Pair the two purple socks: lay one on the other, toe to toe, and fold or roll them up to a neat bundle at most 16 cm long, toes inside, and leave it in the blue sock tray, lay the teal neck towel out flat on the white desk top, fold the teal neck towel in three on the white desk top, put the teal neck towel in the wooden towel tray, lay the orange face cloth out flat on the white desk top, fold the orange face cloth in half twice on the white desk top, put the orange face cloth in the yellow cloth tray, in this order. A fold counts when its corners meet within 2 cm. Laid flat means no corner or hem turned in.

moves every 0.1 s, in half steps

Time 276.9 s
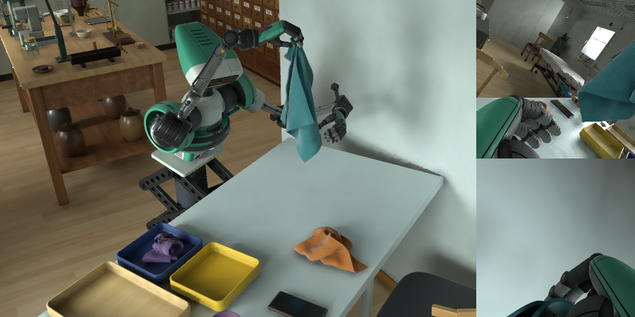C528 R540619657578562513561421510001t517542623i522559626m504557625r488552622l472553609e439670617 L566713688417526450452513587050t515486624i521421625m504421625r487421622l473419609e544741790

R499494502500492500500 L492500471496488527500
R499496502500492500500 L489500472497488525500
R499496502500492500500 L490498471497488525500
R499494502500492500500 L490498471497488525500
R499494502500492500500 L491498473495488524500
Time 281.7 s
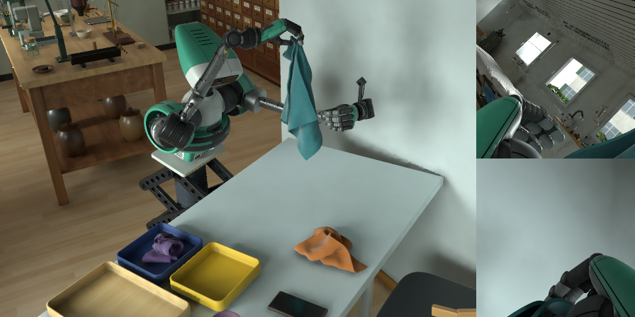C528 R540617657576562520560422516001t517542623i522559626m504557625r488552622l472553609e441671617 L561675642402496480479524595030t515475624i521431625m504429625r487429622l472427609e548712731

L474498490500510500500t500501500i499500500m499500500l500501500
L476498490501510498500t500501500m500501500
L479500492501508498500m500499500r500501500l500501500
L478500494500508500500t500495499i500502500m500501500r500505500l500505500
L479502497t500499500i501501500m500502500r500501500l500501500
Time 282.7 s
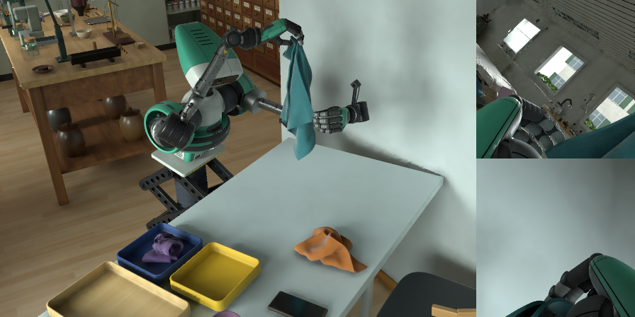C528 R540617657576562520560422516001t517542623i522559626m504557625r488552622l472553609e441671617 L553675641401496489488524596028t515474624i522432625m504431625r487431622l472429609e545713728

hold
hold
hold
hold
hold
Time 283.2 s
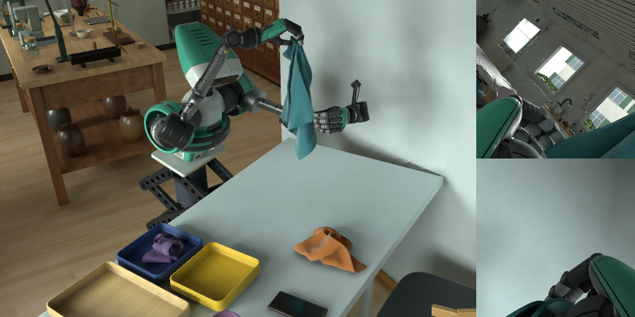C528 R540617657576562520560422516001t517542623i522559626m504557625r488552622l472553609e441671617 L553675641401496489488524596028t515474624i521432625m504431625r487431622l472429609e545713728

hold
hold
hold
L496498498t500497500i500503500m500503500r500503500l500503500
L494498495t500495500m500501500r500505500l500506500
L492498494t500499500i500502500m500502500r500503500l501502500
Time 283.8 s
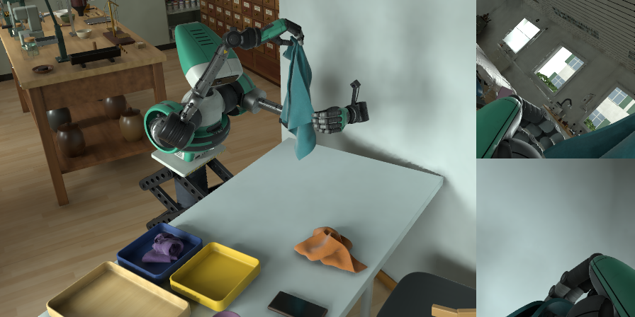C528 R540617657576562520560422516001t517542623i522559626m504557625r488552622l472553609e441671617 L552675640401496489488524596023t515471624i521434625m504433625r487434622l472433609e545713728

L493498497t500499500r500504500l501504500
L495498497t501490497i500506498m500504499r500504500l500504500
Lt502479493i500511497m500506498
Lt503474490i500514495m500507497
Lt502482493i500510497m500506498r500502500l500502500
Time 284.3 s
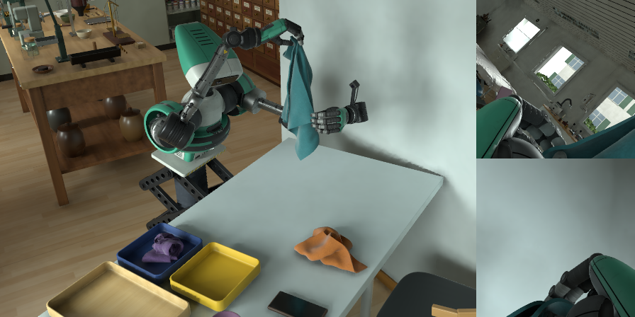C528 R540617657576562520560422516001t517542623i522559626m504557625r488552622l472553609e441671617 L551675639401496489488524596000t516456619i521442623m504440623r487439622l472437609e545713727

Li500509497m500504499r500502500
Lt502489495m500503500r500503500l500502500
Lt502488495i499511497m500503500r500503500l500503500
Lm500503500
Lt502487494i499512496m500504499r500502500l501503500
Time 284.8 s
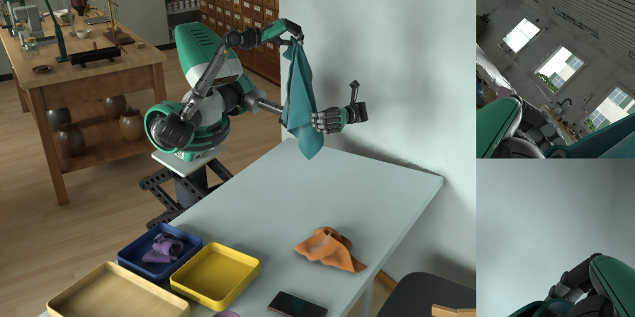C528 R540617657576562520560422516001t517542623i522559626m504557625r488552622l472553609e441671617 L551675639401496489488524596000t516455620i521442624m504443623r487443622l472441609e545713727

Lt502486494i499513496r500502500
Lm501504499r500502500l500502500
Lr500502500
Lt502484493i499514495m501505499r500502500l500502500
Lr500502500l500502500
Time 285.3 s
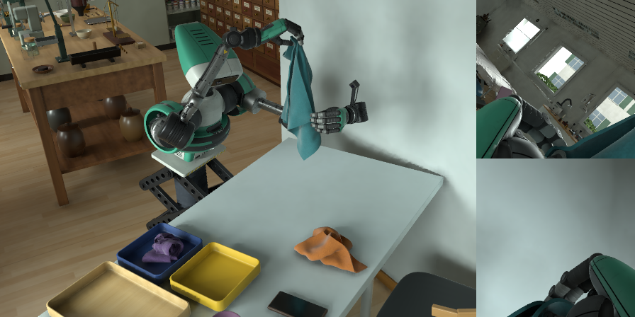C528 R540617657576562520560422516001t517542623i522559626m504557625r488552622l472553609e441671617 L551675639401496489488524596000t515455621i520442625m505444624r487446622l472444609e545713727

hold
Lt503483492i500515494m500505498r500502500l500502500
hold
hold
hold
